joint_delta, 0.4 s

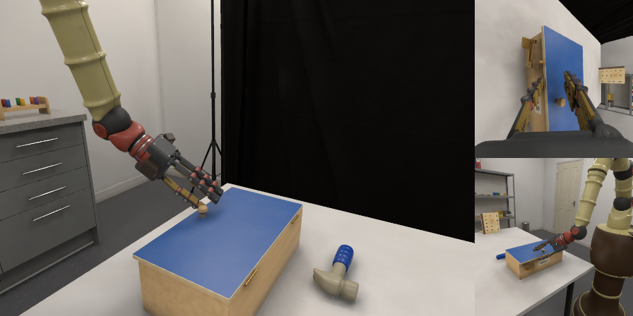R joints -45 32 34 97 -99 46 -97, 589 283 896, 72 -28 -64, 47 -48 74, 48. Torso joints 280. Camera 490 -339 1205, 26 92 -31, 96 -26 2

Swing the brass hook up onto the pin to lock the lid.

R473495505495530504553500
